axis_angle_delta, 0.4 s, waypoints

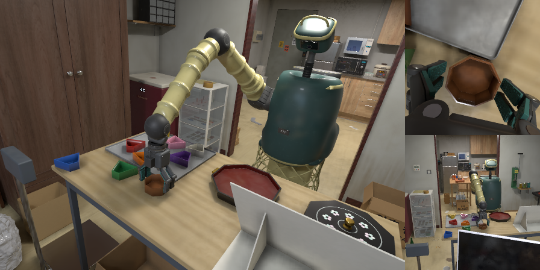R 889 -209 27, 0 0 -100, -14 99 0, 106. Camera 1378 352 565, -73 -55 -40, -63 77 9

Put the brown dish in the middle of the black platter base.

position: 0.0 0.0 -0.2; gripper: 6.6
